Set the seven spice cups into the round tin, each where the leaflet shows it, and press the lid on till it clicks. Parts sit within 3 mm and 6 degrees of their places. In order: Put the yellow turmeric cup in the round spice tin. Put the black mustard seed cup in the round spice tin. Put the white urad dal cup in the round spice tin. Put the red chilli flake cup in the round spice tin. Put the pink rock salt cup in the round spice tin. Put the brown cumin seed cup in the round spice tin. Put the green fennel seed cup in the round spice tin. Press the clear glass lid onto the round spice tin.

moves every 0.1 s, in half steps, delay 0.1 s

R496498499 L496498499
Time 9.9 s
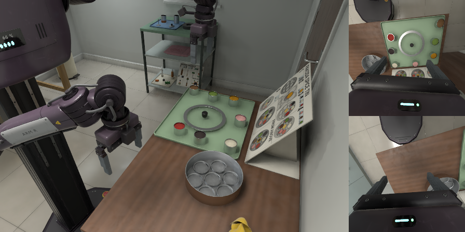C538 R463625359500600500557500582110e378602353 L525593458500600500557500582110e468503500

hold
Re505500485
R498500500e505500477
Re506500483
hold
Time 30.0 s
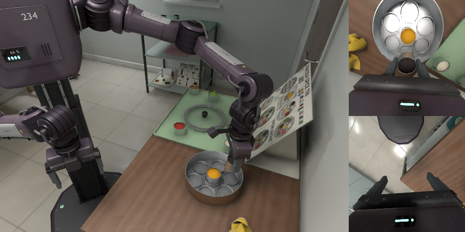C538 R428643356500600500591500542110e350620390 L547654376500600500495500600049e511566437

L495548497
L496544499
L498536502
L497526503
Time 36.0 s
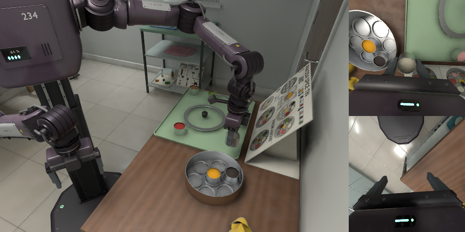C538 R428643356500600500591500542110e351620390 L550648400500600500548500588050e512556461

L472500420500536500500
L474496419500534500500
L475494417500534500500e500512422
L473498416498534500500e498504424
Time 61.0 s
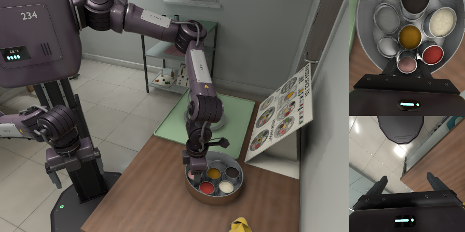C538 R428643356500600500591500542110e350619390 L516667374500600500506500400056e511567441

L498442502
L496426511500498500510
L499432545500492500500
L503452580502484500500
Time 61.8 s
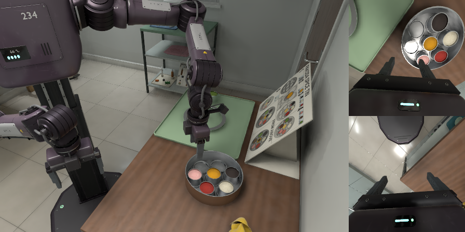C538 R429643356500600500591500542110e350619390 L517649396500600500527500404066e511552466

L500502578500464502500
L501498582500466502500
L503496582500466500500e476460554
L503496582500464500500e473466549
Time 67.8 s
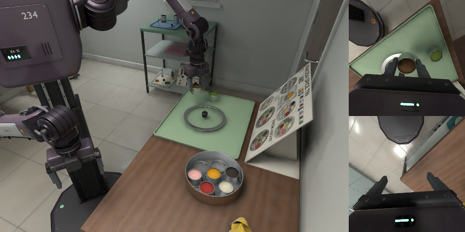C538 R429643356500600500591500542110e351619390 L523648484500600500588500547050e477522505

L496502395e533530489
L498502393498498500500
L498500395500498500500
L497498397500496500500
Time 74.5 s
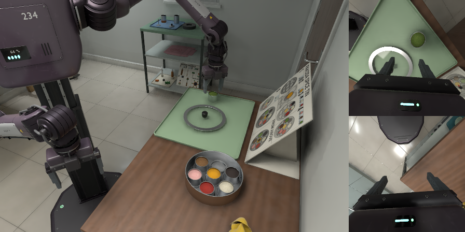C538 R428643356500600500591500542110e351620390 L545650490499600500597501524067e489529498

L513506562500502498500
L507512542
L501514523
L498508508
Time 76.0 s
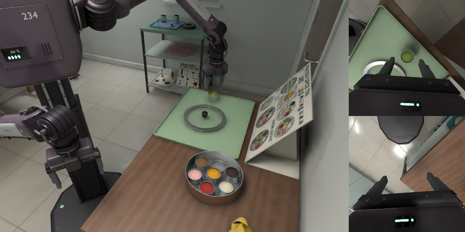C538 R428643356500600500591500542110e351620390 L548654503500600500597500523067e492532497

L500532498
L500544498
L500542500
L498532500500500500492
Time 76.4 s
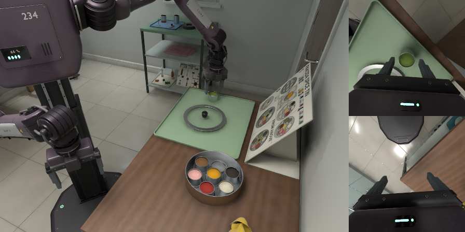C538 R429643356500600500591500542110e351620390 L548663503500600500597500523067e495537494

L498522502
L498514502500500500476
L496508501
L496504499
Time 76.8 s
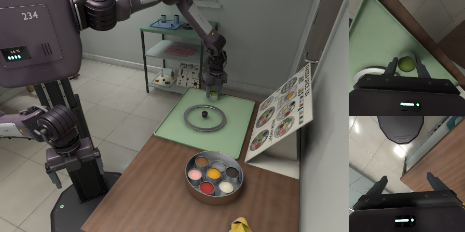C538 R428643356500600500591500542110e351619390 L549667503500600500597500523050e497540492

L498506500
L498506500500500500500
L498506500500500500504
hold
hold
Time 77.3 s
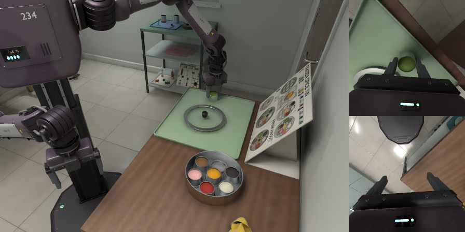C538 R428643356500600500591500542110e351619390 L549667503499600500597500523050e497540492

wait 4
L496490499
L496470499
L495442503
L493424496500502500500e470462524
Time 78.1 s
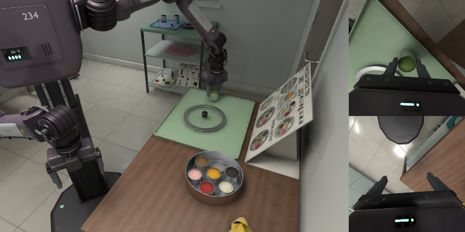C538 R429643356500600500591500542110e351620390 L549661503500600500597500523050e494536495

L489428463500508500500
L489444426500512500500
L490468402500518500500
L492488392500520500500
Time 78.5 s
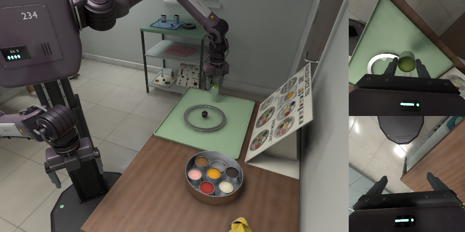C538 R428643356500600500591500542110e351620390 L547649492500600501599500516050e490529498

L491496390500520502500
L491494390498522500500
L490494392498522500500
L490494396500522500500
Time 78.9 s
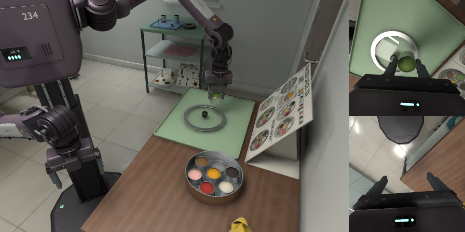C538 R429643356500600500591500542110e351619390 L545648464500600500600500498050e495530493

L487496397500522500500
L487500397500520500500
L488500395500520500500
L486500393500522500500
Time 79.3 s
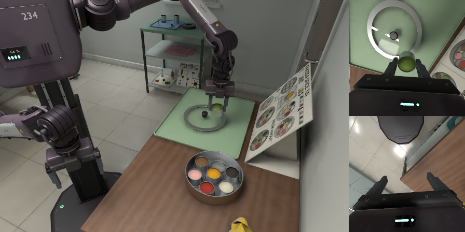C538 R429643356500600500591500542110e351620390 L543648441500600501598500481050e501536486

L485496390498522500500
L487494391498522500500
L488498393500522500500
L491502398500520500500
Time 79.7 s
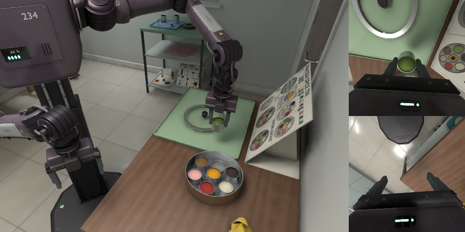C538 R428643356500600500591500542110e351620390 L541648417500600500594501465050e508546475

L490502402500518500500
L487500405500514498500
L488502420500508498500e514532433
L491504435500504500500e511518439
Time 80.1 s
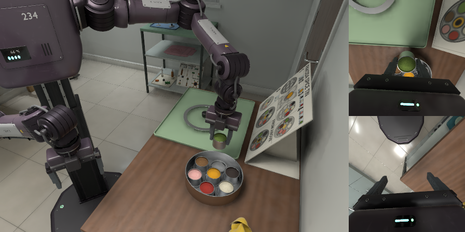C538 R429643356500600500591500542110e350619390 L539649396500600501589501455050e512555460

L495508458498502500500e508516455
L496512479
L497510495
hold
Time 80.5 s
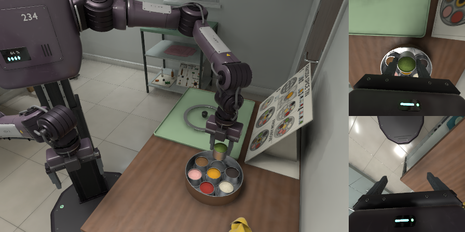C538 R429643356500600500591500542110e351620390 L538651390500600500589500454050e513557454

hold
hold
L496512499
L498528500
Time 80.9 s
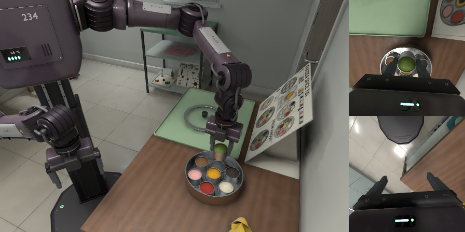C538 R428643356500600500591500542110e351620390 L538653390500600500589500454050e513557454

L498544500
L496554499
L496546501
L496532499
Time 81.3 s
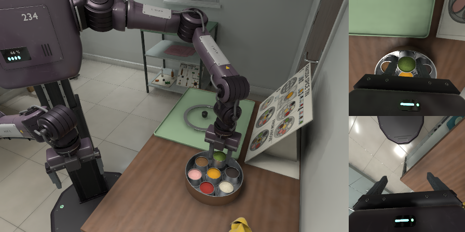C538 R429643356500600500591500542110e351620390 L538662389499600500589501454050e513560451

L498522502
L498516502
L496508501
L496502501
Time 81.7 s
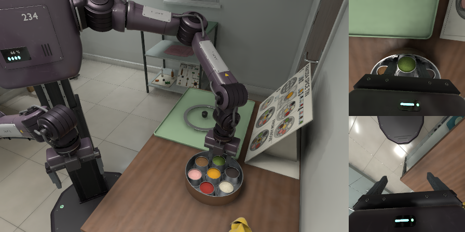C538 R428643356500600500591500542110e351620390 L539667389500600500589500454050e513563450

hold
hold
L496500501500500500514
L496498501500500500507
L496496501
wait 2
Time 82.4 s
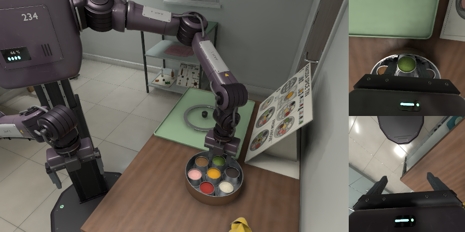C538 R429643356500600500591500542110e351620390 L538667389500600500589500454056e513563450

hold
hold
hold
L500484502
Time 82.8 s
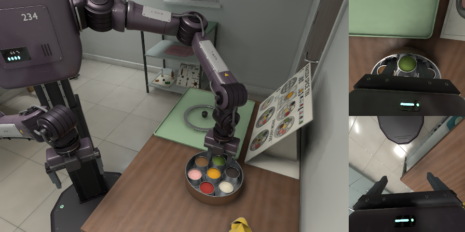C538 R428643356500600500591500542110e351620390 L538667389500600500589500454057e513563450

L499466504
L501444504
L501432513500498500500
L499440545500494500500
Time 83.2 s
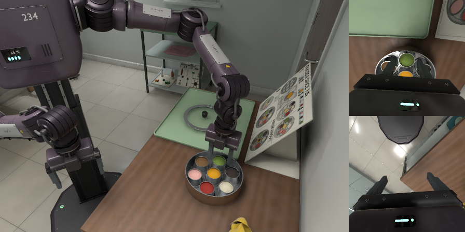C538 R429643356500600500591500542110e351620390 L539658390500600500589500455057e513560452

L496454575500490500500
L490476596500486500500
L486492603500482500500
L484498605500480500500
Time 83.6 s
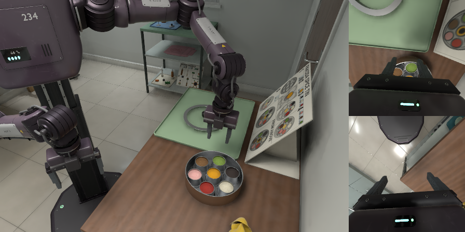C538 R429643356500600500591500542110e351620390 L538650410500600500594500465057e510549471

L484498605500480500500
L486500605500482502500
L488502604500482502500
L488500602500480500500
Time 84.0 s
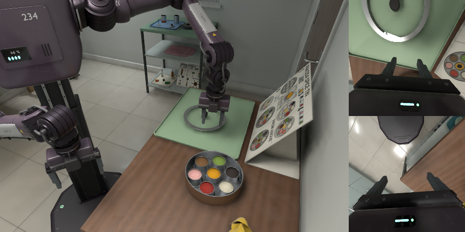C538 R428643356500600500591500542110e351620390 L536651430500600500597500477057e505540482

L487496599500482500500e465462542
L488496596500484500500e465470538
L489498590500486500500
L490504578500490500500
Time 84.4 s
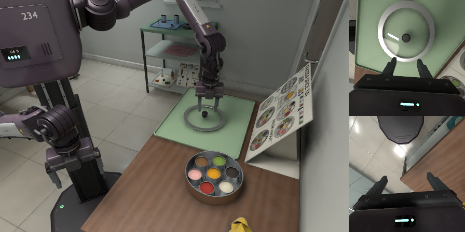C538 R428643356500600500591500542110e351619390 L534651452500600500600500490057e496531491

L493508562500494500500
L496512540
L496512520
L497508505
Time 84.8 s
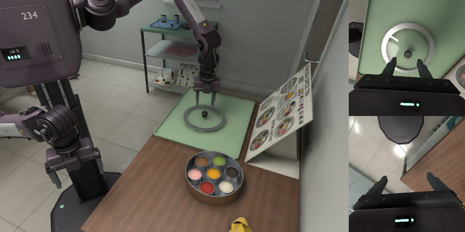C538 R428643356500600500591500542110e351619390 L532653464500600500600500494057e493527494

hold
L498498502
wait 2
L498508502
L500520500
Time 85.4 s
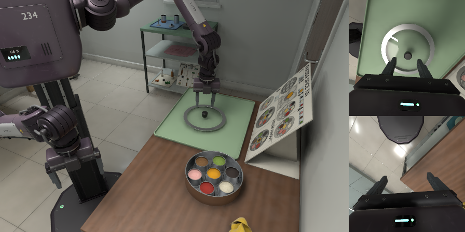C538 R428643356500600500591500542110e351619390 L533654464500600500600500494057e493528494

L502532498
L502540498
L502540500
L502534502500500498482
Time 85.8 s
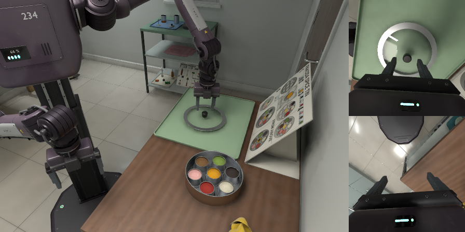C538 R429643356500600500591500542110e351619390 L533662463499600500600501494057e498532490

L499524504
L498516502500500500460
L498508500500500500460
L498504498500500500460
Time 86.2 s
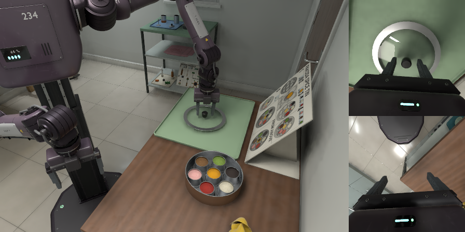C538 R429643356500600500591500542110e351619390 L534667464500600500600500494057e499535488

L498502500500500500469
hold
L498498502
hold
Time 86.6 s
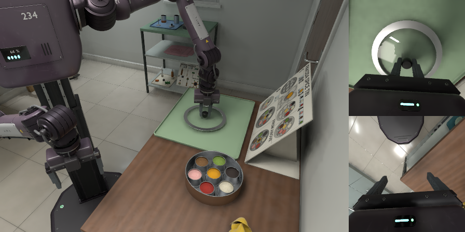C538 R429643356500600500591500542110e351619390 L534668464499600500600501494027e500535488

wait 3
L498484502
L498466502
L498438502
L495418495e467468530
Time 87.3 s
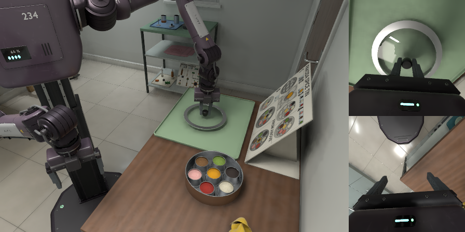C538 R429643356500600500591500542110e351619390 L534663464499600500600501494027e497531491

L494420462500498500500e475480523
L493436427500494500500
L494464403500494500500
L497488391500494500500
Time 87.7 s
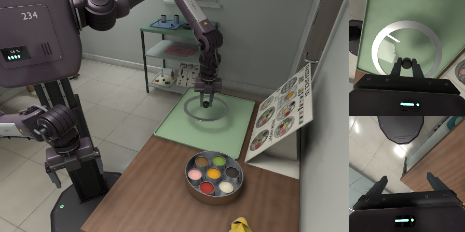C538 R428643356500600500591500542110e351620390 L533649456500600500600500496027e493529494

L496498393500492500500
L495496399498492500500
L493494398498494500500
L493494396500494500500
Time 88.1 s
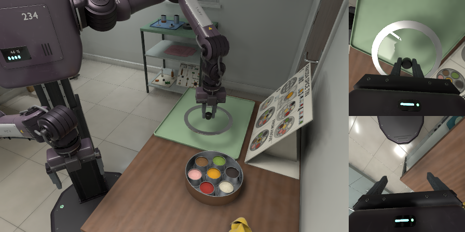C538 R429643356500600500591500542110e351620390 L533648429500600500600500503027e504539483

L494494394500492500500
L494494394498492500500
L493494396498494500500
L493494398500494498500
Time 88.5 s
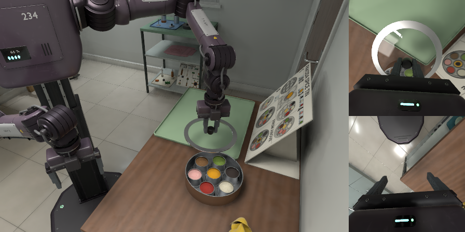C538 R429643356500600500591500542110e351620390 L532647406499600500600501508027e511550468

L495496401500494498500
L498502405500494500500e513534411
L497506418
L496508434
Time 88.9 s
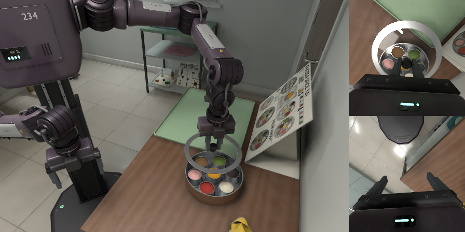C538 R429643356500600500591500542110e350620390 L531648387499600501599501512027e513557454

L494512460
L496512479
L497508493
hold
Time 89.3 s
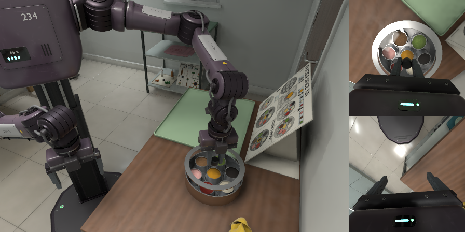C538 R429643356500600500591500542110e350620390 L531651376499600500599501513027e513561444

hold
hold
L496508499
L496520499
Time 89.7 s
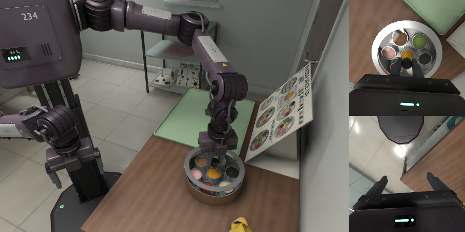C538 R428643356500600500591500542110e350620390 L531652376499600500599500513027e513561443

L496522499
L496518499
L496514499
L496514501
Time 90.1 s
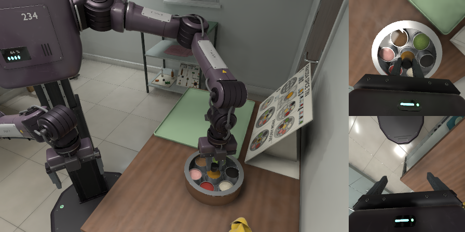C538 R429643356500600500591500542110e350620390 L531657375500600500599500513027e513563442

L496514501
L496518501500500500500
hold
hold
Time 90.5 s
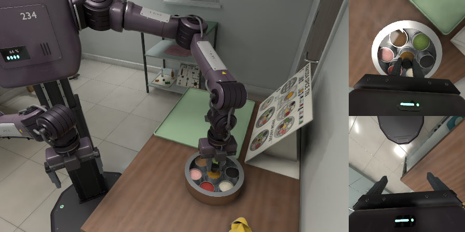C538 R428643356500600500591500542110e351620390 L531657375500600500599500513027e512563441

hold
hold
L496514501
L496512501500500500523
L496510499
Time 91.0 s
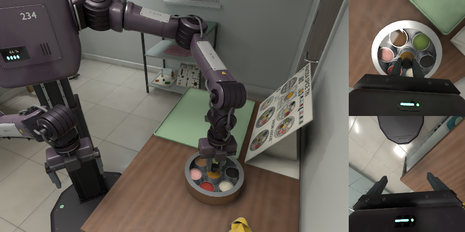C538 R428643356500600500591500542110e351620390 L531657375500600500599500513027e512563441

hold
hold
hold
hold
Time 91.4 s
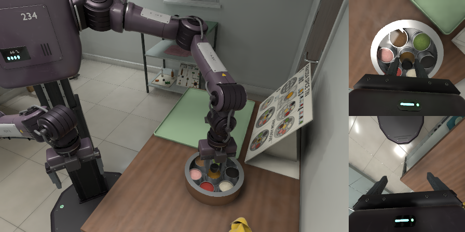C538 R429643356500600500591500542110e351620390 L531659375500600500599500513050e512564441

hold
hold
hold
hold
L495486503
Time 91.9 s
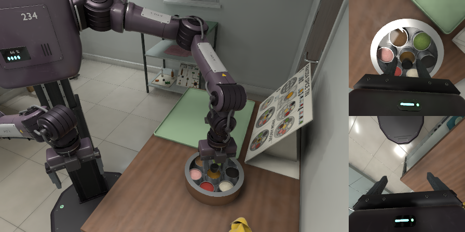C538 R428643356500600500591500542110e351620390 L531659375500600500599500513050e512564441

L495470503500500500530
L500450502
L497434503
L487418505e506466509
